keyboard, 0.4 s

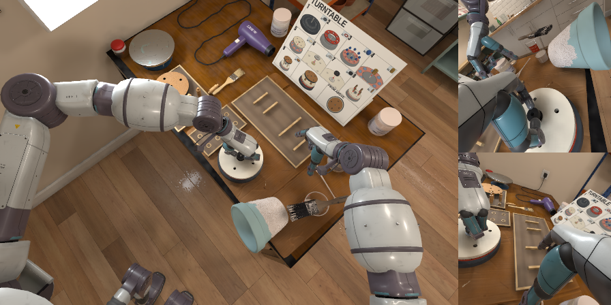R 250 827 298, -17 99 -4, -21 0 98, 85, tips 21 -14 152, 21 130 153, 9 54 93. L 34 877 305, 0 100 1, -96 0 28, 12, tips 26 -34 133, 26 -78 136, 9 -56 79. Base. Camera 1695, -1 94 34, 100 1 0

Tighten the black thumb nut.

L> s1 e21 x12
